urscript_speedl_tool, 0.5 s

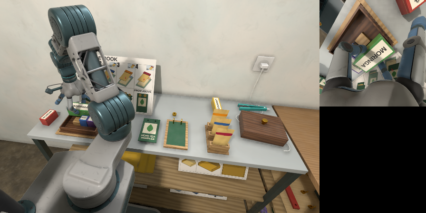R -390 581 663, 1 100 -1, 13 1 99, 51, tips 0 -35 157, 119 0 143, 0 35 157, -116 0 144. Base. Camera 662, 2 65 76, 100 -3 0

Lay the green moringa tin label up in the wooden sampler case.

speedl(in_tool([0.002, 0.002, 0.053, 0.00, 0.00, 0.00]), a=5)
rq_move(198)
set_thumb([0.000, 0.000, 0.000])
set_index([0.000, 0.000, 0.000])
set_middle([0.000, 0.000, 0.000])
set_ring([0.000, 0.000, 0.000])
set_base([0.000, 0.000, 0.000])
